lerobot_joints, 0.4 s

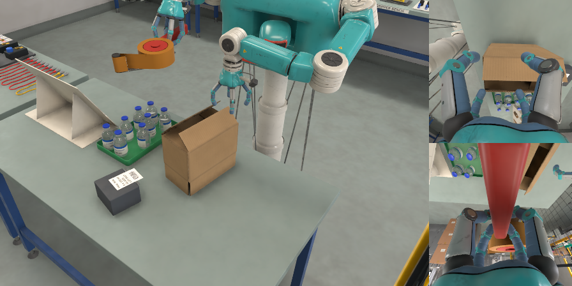R joints 77 62 -43 122 87 -105 29, 423 -224 491, 34 0 -94, 67 70 24, 27, tips 0 -20 121, 20 0 121, 0 20 123, -21 0 122. L joints 76 19 -65 97 78 -98 -56, 376 -9 312, 0 -1 -100, 83 56 0, 90, tips 0 52 123, 52 0 123, 0 -51 123, -52 0 123. Torso joints 644. Base. Camera 1328 498 969, -68 -40 -61, -52 85 1
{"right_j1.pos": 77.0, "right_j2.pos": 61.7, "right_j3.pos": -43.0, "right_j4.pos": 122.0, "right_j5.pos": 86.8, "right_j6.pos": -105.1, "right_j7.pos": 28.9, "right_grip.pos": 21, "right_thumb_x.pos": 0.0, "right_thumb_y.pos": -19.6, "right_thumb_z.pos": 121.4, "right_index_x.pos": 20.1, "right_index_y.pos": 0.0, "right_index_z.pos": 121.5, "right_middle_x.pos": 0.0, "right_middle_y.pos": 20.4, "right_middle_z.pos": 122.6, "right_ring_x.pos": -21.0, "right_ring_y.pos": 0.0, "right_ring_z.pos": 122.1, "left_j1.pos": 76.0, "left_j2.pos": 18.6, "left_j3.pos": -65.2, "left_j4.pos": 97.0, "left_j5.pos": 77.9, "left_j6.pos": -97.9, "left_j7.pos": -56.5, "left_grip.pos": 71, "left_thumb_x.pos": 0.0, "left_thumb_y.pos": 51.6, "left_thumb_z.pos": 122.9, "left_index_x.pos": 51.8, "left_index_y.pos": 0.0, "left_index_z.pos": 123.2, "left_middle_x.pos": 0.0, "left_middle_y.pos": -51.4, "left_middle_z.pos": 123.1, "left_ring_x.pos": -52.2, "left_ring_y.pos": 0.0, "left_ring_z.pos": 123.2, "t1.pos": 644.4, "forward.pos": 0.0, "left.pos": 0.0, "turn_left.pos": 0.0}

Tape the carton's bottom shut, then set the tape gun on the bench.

{"right_j1.pos": 77.3, "right_j2.pos": 61.5, "right_j3.pos": -42.9, "right_j4.pos": 122.2, "right_j5.pos": 86.6, "right_j6.pos": -105.1, "right_j7.pos": 29.3, "right_grip.pos": 9, "right_thumb_x.pos": 0.0, "right_thumb_y.pos": 6.5, "right_thumb_z.pos": 105.4, "right_index_x.pos": -17.9, "right_index_y.pos": 3.0, "right_index_z.pos": 92.5, "right_middle_x.pos": -1.0, "right_middle_y.pos": -21.6, "right_middle_z.pos": 82.6, "right_ring_x.pos": 20.0, "right_ring_y.pos": 2.0, "right_ring_z.pos": 84.2, "left_j1.pos": 75.9, "left_j2.pos": 18.7, "left_j3.pos": -65.1, "left_j4.pos": 97.2, "left_j5.pos": 77.9, "left_j6.pos": -97.8, "left_j7.pos": -56.4, "left_grip.pos": 71, "left_thumb_x.pos": 0.0, "left_thumb_y.pos": 51.6, "left_thumb_z.pos": 122.9, "left_index_x.pos": 52.5, "left_index_y.pos": 0.0, "left_index_z.pos": 123.0, "left_middle_x.pos": 0.0, "left_middle_y.pos": -51.4, "left_middle_z.pos": 123.1, "left_ring_x.pos": -52.0, "left_ring_y.pos": 0.0, "left_ring_z.pos": 123.5, "t1.pos": 644.5, "forward.pos": -0.7, "left.pos": 3.6, "turn_left.pos": -3.9}
